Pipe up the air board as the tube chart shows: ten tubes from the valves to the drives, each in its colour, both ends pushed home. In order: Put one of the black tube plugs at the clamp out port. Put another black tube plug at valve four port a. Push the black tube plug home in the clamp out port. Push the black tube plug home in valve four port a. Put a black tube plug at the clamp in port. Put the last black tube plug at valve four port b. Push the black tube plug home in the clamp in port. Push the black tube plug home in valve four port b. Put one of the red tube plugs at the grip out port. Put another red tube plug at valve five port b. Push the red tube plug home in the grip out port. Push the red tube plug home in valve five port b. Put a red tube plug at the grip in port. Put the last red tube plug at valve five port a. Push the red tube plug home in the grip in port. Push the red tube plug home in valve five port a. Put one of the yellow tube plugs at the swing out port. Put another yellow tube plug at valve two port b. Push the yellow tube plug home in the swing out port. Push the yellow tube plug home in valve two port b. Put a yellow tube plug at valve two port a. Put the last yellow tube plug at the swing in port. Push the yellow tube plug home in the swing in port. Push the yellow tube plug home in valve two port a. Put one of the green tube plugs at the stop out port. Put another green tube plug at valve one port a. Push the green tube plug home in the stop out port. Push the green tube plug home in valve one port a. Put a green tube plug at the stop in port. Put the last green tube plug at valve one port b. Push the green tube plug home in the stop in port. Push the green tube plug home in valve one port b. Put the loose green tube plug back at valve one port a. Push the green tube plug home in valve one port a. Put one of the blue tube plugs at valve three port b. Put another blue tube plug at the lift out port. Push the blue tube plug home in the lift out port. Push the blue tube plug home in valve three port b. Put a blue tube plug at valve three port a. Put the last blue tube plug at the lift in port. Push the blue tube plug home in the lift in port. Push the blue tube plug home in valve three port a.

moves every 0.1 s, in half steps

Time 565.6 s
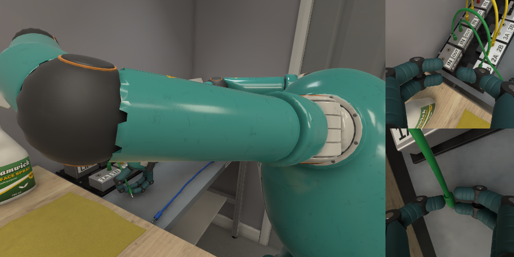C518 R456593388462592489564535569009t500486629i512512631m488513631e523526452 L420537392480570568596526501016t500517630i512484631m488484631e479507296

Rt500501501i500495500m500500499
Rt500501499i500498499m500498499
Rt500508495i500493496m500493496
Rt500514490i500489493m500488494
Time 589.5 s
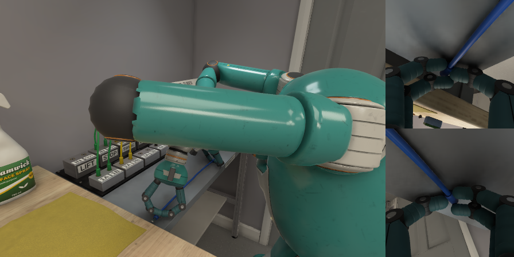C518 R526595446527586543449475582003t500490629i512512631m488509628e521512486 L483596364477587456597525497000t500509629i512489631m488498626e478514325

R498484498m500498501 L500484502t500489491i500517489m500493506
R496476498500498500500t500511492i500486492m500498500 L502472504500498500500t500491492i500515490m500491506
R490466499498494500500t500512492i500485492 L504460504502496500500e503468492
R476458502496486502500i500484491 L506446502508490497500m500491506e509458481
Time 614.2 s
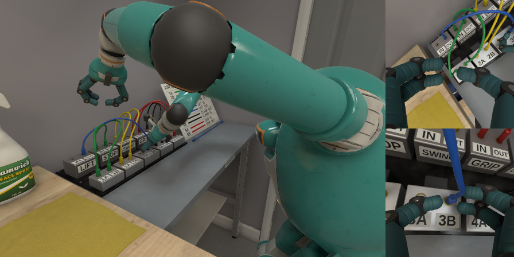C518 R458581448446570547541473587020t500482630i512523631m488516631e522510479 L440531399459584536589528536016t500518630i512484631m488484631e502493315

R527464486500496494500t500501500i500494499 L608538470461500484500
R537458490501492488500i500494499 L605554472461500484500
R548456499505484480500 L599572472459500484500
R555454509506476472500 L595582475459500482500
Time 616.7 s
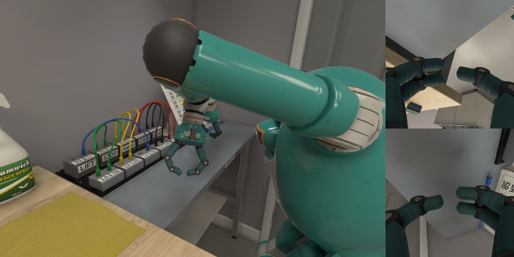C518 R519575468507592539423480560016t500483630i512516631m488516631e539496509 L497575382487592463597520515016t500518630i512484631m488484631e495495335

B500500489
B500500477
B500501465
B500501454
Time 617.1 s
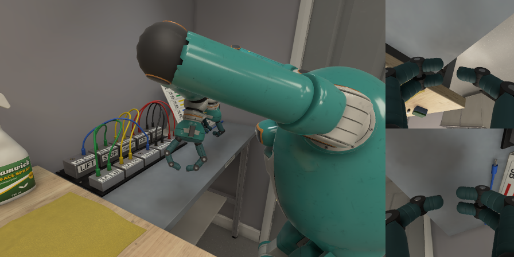C518 R524575474510592538428480566016t500483630i512516631m488516631e546496513 L496576390484592464598520508016t500518630i512484631m488484631e491495342

B501500444
B501500436
B500501430
B500501425
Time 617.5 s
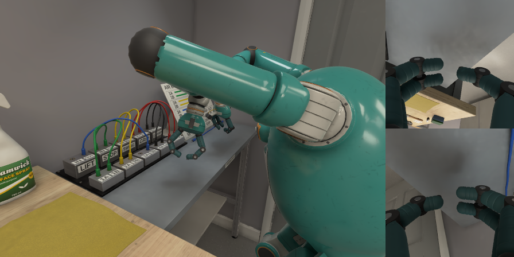C518 R540575487517592536442480579016t500483630i512516631m488516631e568496521 L495576411477592468597520488016t500518630i512484631m488484631e482495363

B500501422
B501500422
B501500424
B500500427
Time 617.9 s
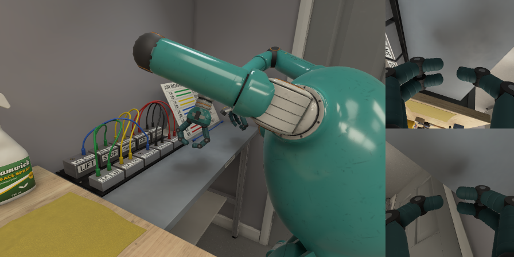C518 R561575499525592531462480590016t500483630i512516631m488516631e596496525 L500576435470592474592520466016t500518630i512484631m488484631e476495391

B500501433
L501500497500500500500 B500501440
B500501449
B500500459
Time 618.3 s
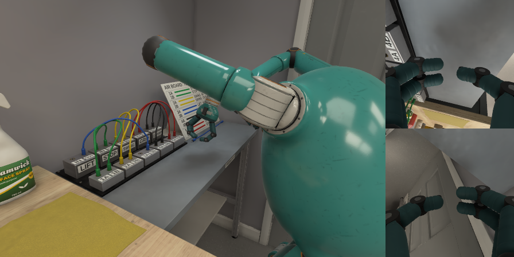C518 R578575504530592526478480596016t500483630i512516631m488516631e619496523 L507576451466592479585520451016t500518630i512484631m488484631e476495414

B501500470
B501500482
hold
hold
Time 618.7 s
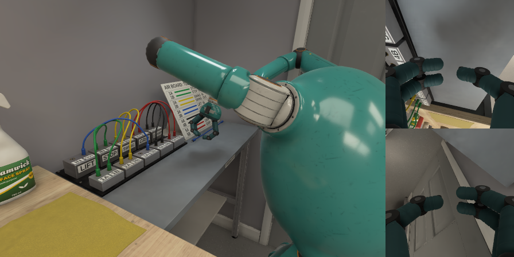C518 R583575505531592524483480596016t500483630i512516631m488516631e626496522 L510576456465592481582520447016t500518630i512484631m488484631e477495422

hold
hold
hold
R494502514500498500500 L497502514499494501500
R487502530501494499500 L494504534499488501500
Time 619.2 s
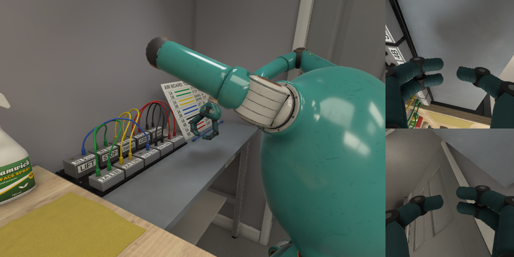C518 R582575506531592525482480596016t500483630i512516631m488516631e626496522 L509576456465592480583520448016t500518630i512484631m488484631e477495422

R477504551503490497500 L490510561497480503500
R466506571503486497500 L487512583494472506500
R459506586503484497500 L483516599494466506500
R456506595504482499500 L482516606494462506500
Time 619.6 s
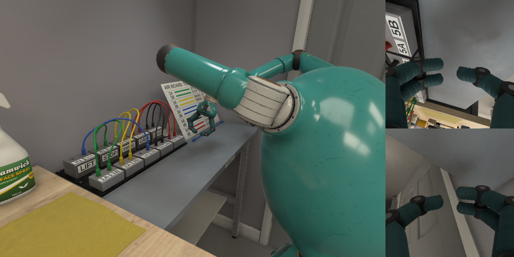C518 R576576520531591529473479594016t500483630i512516631m488516631e624498523 L507578473468590470591521465016t500518630i512484631m488484631e484500434

R456508598504482499500e482510499 L483520602494464506500
R456508598506482497500 L485524592496468507500
R455506602506480497500 L487528575497474506500
R451508606504478496500 L490532555499482504500
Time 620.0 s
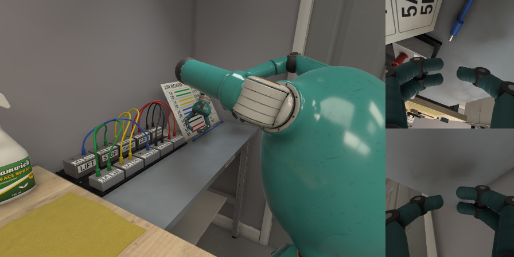C518 R567578539528589534462478590016t500483630i512516631m488516631e619502522 L504582490473587459596523486016t500518630i512484631m488484631e498511448

R449508610506478497500 L493528535500490503500
R448508612506478497500 L496522516500496503500
R451510606506480497500 L499514504
R456516592506482497500
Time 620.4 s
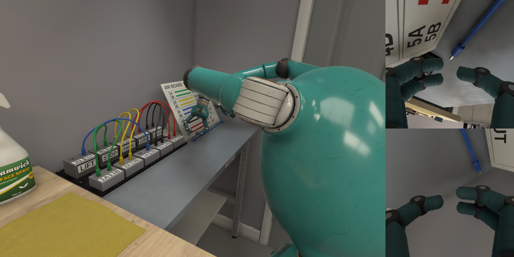C518 R555580565525588541447477581016t500483630i512516631m488516631e609509520 L502588497474586456597525492016t500518630i512484631m488484631e503516452

R466522574504484499500
R476526552503488500500
R484524530503492500500
R492520511
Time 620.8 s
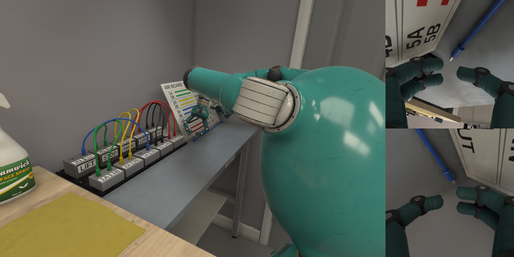C518 R550585577522587545440476576016t500483630i512516631m488516631e601517517 L502588497474586456596525492016t500518630i512484631m488484631e503516452

R497514503
hold
hold
hold
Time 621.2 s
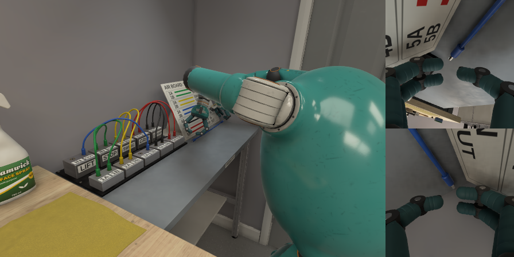C518 R550587578522586545439476575016t500483630i512516631m488516631e600518517 L502588497474586457596525492016t500518630i512484631m488484631e503516452

R496500493493512507500 L500500500510488499500
R494498486486524514500 L503498500520474497500
R491496475477536523500 L504494499530462496500
R491496469470546530500 L507494499538452496500
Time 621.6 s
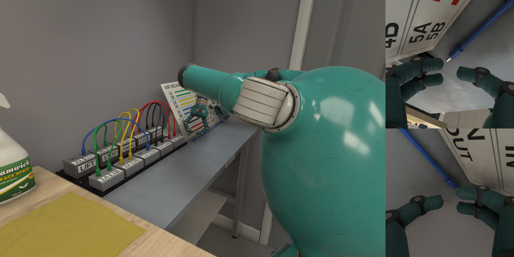C518 R549587576520591537450477584016t500483630i512516631m488516631e599519516 L503588497480590462597524507016t500518630i512484631m488484631e497514448

R490496467469550534500 L510494499542446494500e435466446
R491496466466550534500 L510494499544446493500
R491498466466550534500 L510494499544446493500
R491498466467552533500 L510494499542446494500
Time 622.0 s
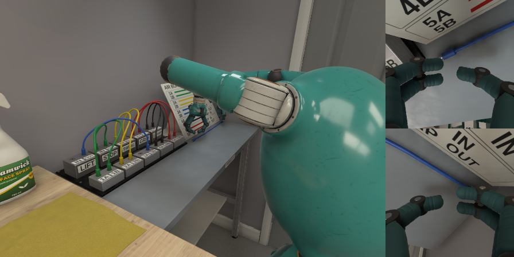C518 R546586567502600505494495600016t500483630i512516630m488516631e603520519 L506587497494599492584509554016t500518630i512484631m488484631e483507435

R491500466467550533500 L510496499541446493500
R490502470469546531500 L510498499541446493500
R484516482477532523500 L506506500537454494500
R480528494487518513500 L500514503528464494500
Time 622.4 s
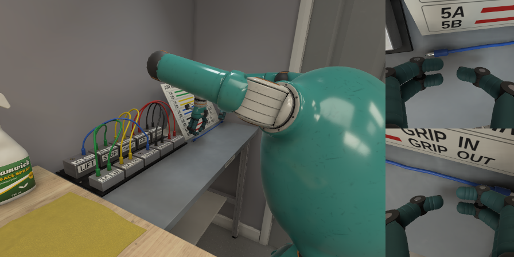C518 R543587560480597487525518595016t500483630i512516631m488516631e613523523 L508587498496598520558486580016t500518630i512484631m488484631e476505424

R480536503494508506500 L489528508516478496500
R484534507 L480536511
R490530504 L484536510
R499520501 L493528504
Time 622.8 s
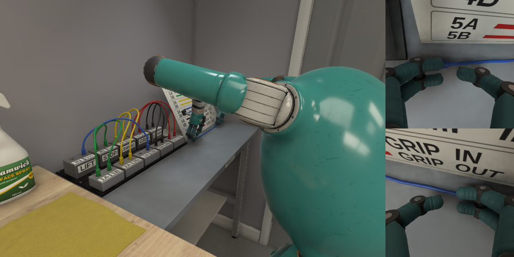C518 R539594561477596485528521594016t500483630i512516631m488516631e607528521 L505593500495596526549479584016t500518630i512484631m488484631e474509424

R508510497 L501518499
R517504492 L507508496
R524502487 L517504492e504492504
R528500486 L524502487
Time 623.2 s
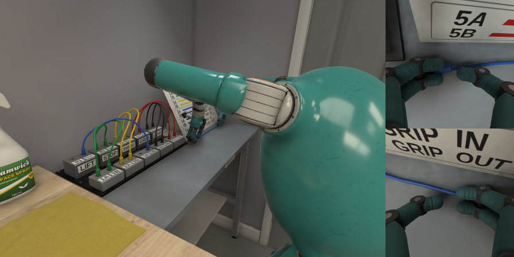C518 R541595560477596486528521594016t500483630i512516631m488516631e613528523 L506596499495596526550479584016t500518630i512485630m488484631e475509424

R523496489 L525502486
R517492492 L524498487
R511478497503494497500 L518488490i500498501
R511468506507488493500 L511474494497504500500
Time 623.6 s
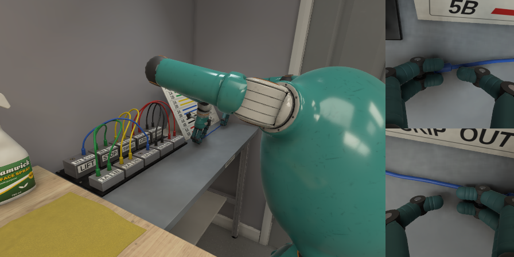C518 R546593558478597486526519595016t500483630i512516630m488516631e620526525 L511595496495596526550480584016t500518630i512484631m488484631e475508425

R511472517517474483500 L503470497489516503500i500499500
R513484527527460473500 L500478497476530504500
R511492531530452467500 L497488500465544504500
R513494535531452466500 L496492501460552506500
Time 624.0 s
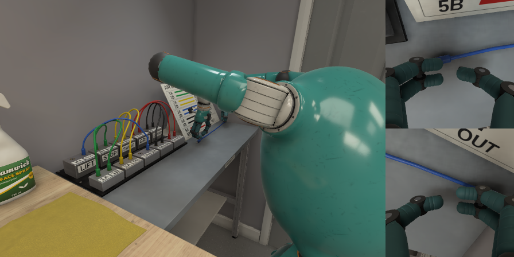C518 R550589563497600500502500600016t500483630i512516630m488516631e613521523 L511590495497599511567494574016t500517630i512484631m488484631e478506428

R514494534534450466500 L499496501458554506500
R514494534534450466500e476478490 L499496501458554506500
R513494533534450466500e483478492 L497496500458556506500
R514496531533452467500 L496498499459556507500
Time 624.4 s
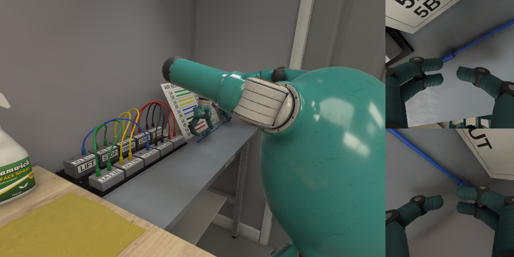C518 R553588571517595527463481591016t500483630i512516630m488516631e607517521 L511589495492598482590515540016t500517630i512484631m488484631e488509440

R511496525527460473500 L497496500459556507500
R510500518518472482500 L499498499459554507500
R504498510510484490500 L501498499466544506500
L500500500476530504500
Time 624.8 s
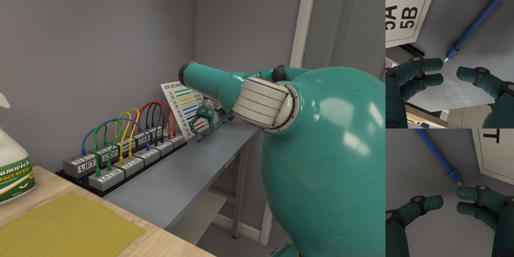C518 R555588575522587544441475577016t500483630i512516630m488516631e607515521 L510588494478590462597524502016t500517630i512484631m488484631e500513450

L499500499487516501500
hold
R500500500
hold
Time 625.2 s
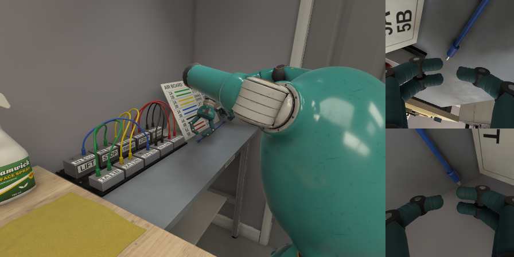C518 R555587576522586545440475576016t500483630i512516630m488516631e607515521 L510588494474586457596524490016t500517630i512484631m488484631e503514452

R500502500
R497506503500498500500 L499506501
R493514504500496500500 L497514503500498500500
R487522507500494500500 L497526503500496500500
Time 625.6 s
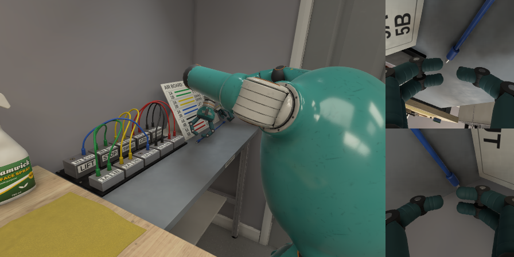C518 R554589576521587546439475575016t500483630i512516630m488516631e607517520 L509590494474586457597524491016t500517630i512484631m488484631e503515452

R486528508500492500500 L497530503500494500500
R489528506500494500500 L499528501
R494524503 L500522500
R497516500 L500514500
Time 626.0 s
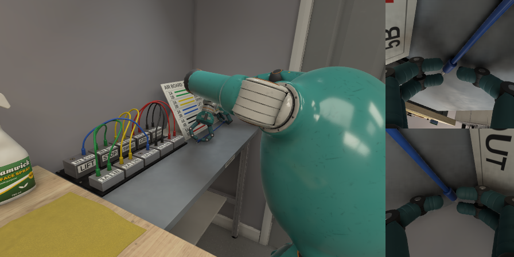C518 R552595577520586546436475573016t500483630i512516630m488516631e604521519 L509596494475586456597524493016t500517630i512484631m488484631e504519453

R500510500 L500508500
hold
L500502500
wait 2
Rt500499500 L500500500
L501500499
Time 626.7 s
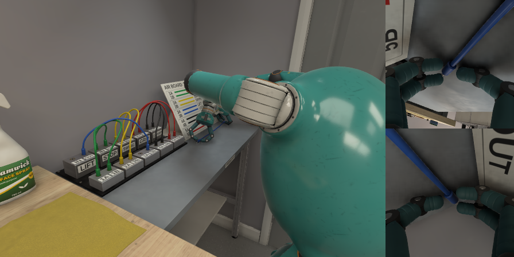C518 R552596577520587546436475573016t500483629i512516630m488516631e604521519 L509596494475586456597524493016t500517629i512484631m488484631e504520453

R500504500 L501502499
R500506500 L500506500
Rt500503500i500496500m500496500 Lt500496500i500504500m500504500
Rt500504500i500495500m500495500 Lt500496500i500505500m500505500
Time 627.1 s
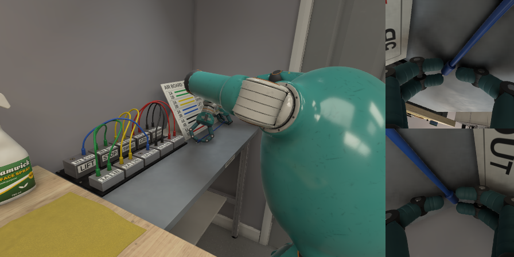C518 R552596577520587546437476573013t500484629i512514631m488515631e604522519 L509596494475587456597524493013t500515629i512485631m488485631e504520453

Rt500504501i500495500m500495500 Lt500496500i500505500m500501500
Rt500504501i500495500m500500499 Lt500496500i500505500m500499500
Rt500503500i500495500m500501500 Lt500502500i500505500
Rt500498500i500495500 Li500505500
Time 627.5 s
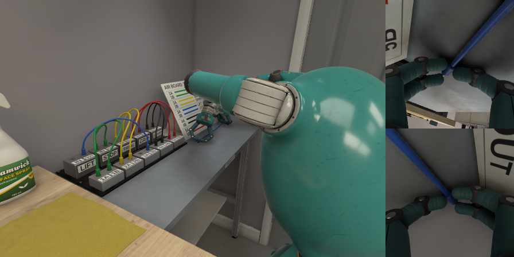C518 R552596577520586546437475573007t500488630i512511631m488514630e604522519 L509596494475586456597525493009t500513629i512489631m488485630e504520453

Rt500502498i500497498m500496499 Lt500498498i500503498m500503499
L500504500500500500500
Rt500505497i500497497m500495498 Lt500496498i500502498
Ri500496498 Lt500496499i500504499m500503499
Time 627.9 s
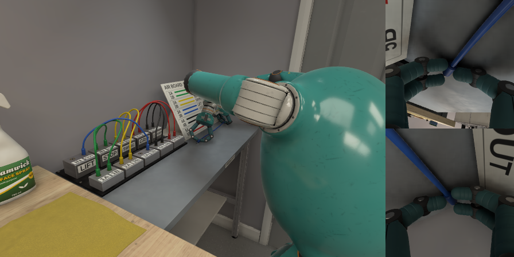C518 R552596578520586546437475573007t500487629i512510630m488512630e604522519 L509597494475587457597525493008t500513628i512490630m488486630e504520452

Rt500505497 L500504500t500496498i500504498
Rt500506497i500495498 Lt500495498i500505498m500504498
Ri500494497 Lm500504498
hold
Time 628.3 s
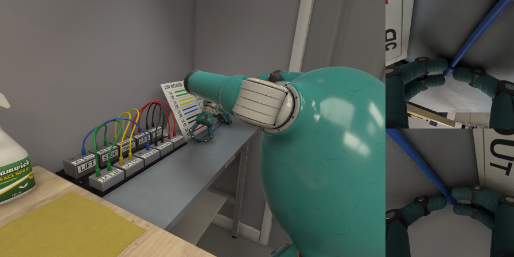C518 R552596577520586546436475573006t500488629i512510630m488511629e604522519 L509597494475587457597525493007t500512629i512490630m488487629e504520452

Rt500507496m500496499 Lt500494496i500506497m500505498
Rt500508495i500493496m500495499
Lt500493496i500507497m500505498
Rt500509495i500492496m500495499
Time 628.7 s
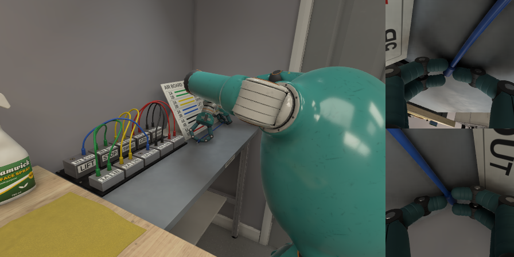C518 R552596577520586546436475573004t500488629i512510630m488509628e604522519 L509597494475586457597525493006t500512629i512490630m488487629e504520452

Rt500509494i500491495 Lt500492495i500508496m500506498
Rt500510494i500489495
R500502500i500488494m500499501 L500502500t500491495i500509496m500507498
R500500500t500511493 Lt500490494
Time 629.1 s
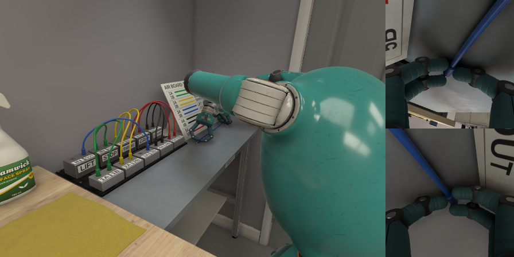C518 R552596577519586546437475573002t500489629i512511631m488506628e604522519 L509596494475586456597525493005t500512629i512490630m488489628e504520452

R499498501i500487493m500499501 L500498500
R499496501 L501494501t500489493i500510495
R499486499t500511492i500486491 L501486501t500488492i500513493m500503500
R500478494i500485491 L503476500m500501501
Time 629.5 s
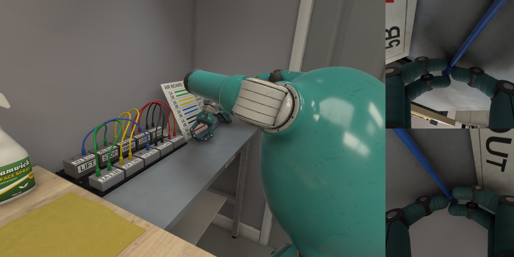C518 R552594577520586546437475573001t500490629i512511631m488505628e604521519 L509594494475586456597525493001t500510629i512489631m488494627e504519452

R503472486 L503466489500506500500t500488492i500514492
R507470476499504501500 L501462473501512499500
R518470453499510501500 L500462446504522496500i500515491e448442459
R528478432497514503500 L500462421506530494500
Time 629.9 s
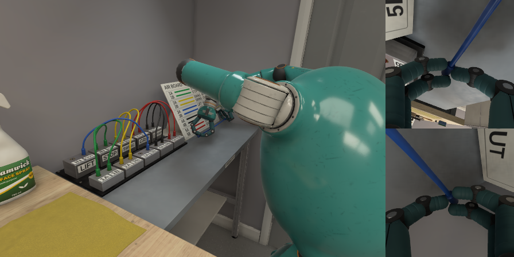C518 R555588569521587545440475576001t500490629i512511631m488505628e608515521 L510586486471588462595523481001t500510629i512489632m488495627e497510448

R535482422497518503500t500512491i500484490 L499464405506536494500t500488491i500516490m500500501
R541488419496520501500t500513490i500483489m500499501 L497468401503538494500t500486489i500517489m500501501
R542486421496520501500t500515489i500482488m500499501 L496468402503536494500t500485488i500518488m500501501
R545484421496520501500t500515488i500482487 L496468405503534494500i500519488
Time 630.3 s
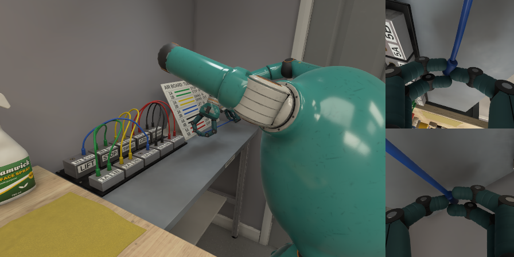C518 R562584550524589540451476584000t500490629i512511631m488503627e616508523 L510578467466591475588521457000t500509629i512489631m488496627e484499433

R544486419496520501500i500481487 L494476424503528494500t500485489i500519489m500507496
R544486419496522501500 L494484446500518497500
R545488421496522501500t500514490m500503503 L496496470499508499500
R544486422496522501500e523478500 L496500487
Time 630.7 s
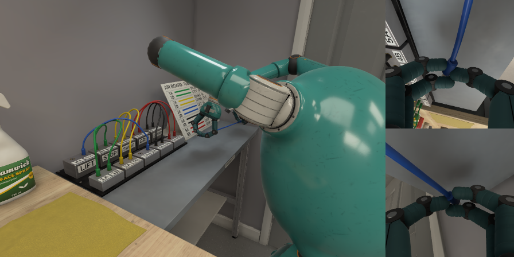C518 R571580532528590534464477590000t500491628i512511631m488502627e623503524 L510575458465592481582520447000t500509629i512489631m488499626e478494423

R541486419496520501500
R540484415494520503500
R537484415494520503500 Lt500488492i500517491m500501500
R534486421496518501500 Lt500491494i500514493m500498501
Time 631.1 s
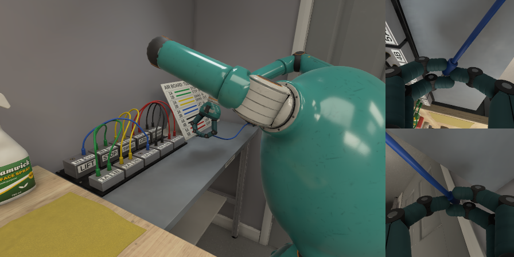C518 R579577514530591527477479595000t500492628i512511631m488502627e626500523 L509575457466592480583520447000t500509629i512489631m488499626e477495422

R528490438496514501500 Lt500493496i500512494m500496502
R518494459497510503500t500512491i500482487m500505504 Lm500497501
R510498479t500510492i500483488m500507505e500490497 Lt500493495i500513493
R501498493499502499500t500509494i500484489m500508506 Lt500491493i500514492m500501499e504492501
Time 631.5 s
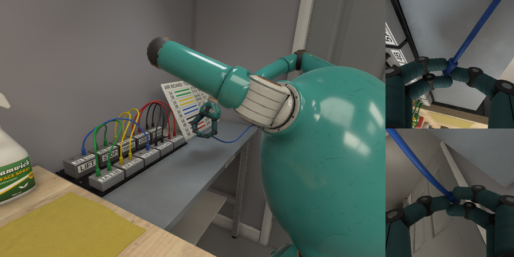C518 R583576506531592525483480596000t500492628i512511631m488502627e627498523 L509576457466592480583520447000t500509629i512489631m488497627e477495422

Ri500483488 Lt500489492i500515491m500502498
Li500516491m500503498
Lm500502499
Lt500493495i500513493m500498501
R500502500 L500502500m500497502
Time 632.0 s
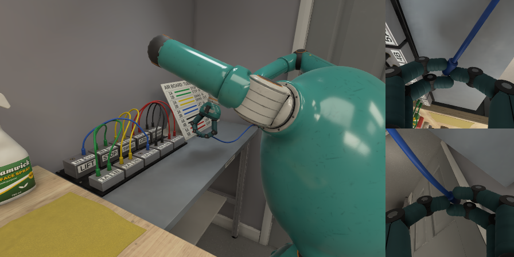C518 R583576506532592524483480597000t500492628i512512631m488502628e627497523 L509576457466592480583520447000t500509629i512489631m488498626e478494423

R500506500 L499512499500500503500
R500514500 L497526497497500506500m500499501
R500522500 L497544494494498508500t500491494i500514492m500501500
R500528500m500509506 L494556492494498508500t500489493i500515491m500502499
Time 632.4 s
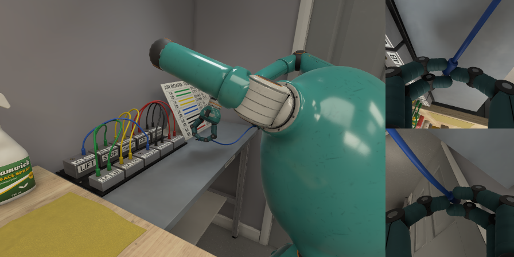C518 R583578506532592524483480597000t500492628i512512631m488502628e626499523 L509581457462590478582522447000t500509629i512489631m488496627e479497426

R500532500 L494560492494498508500t500489492i500516491m500503499
R499530499 L493556493494498508500
R500524500 L494544494496500507500t500492495i500513493m500499501
R500516500 L494530494t500493495m500497501
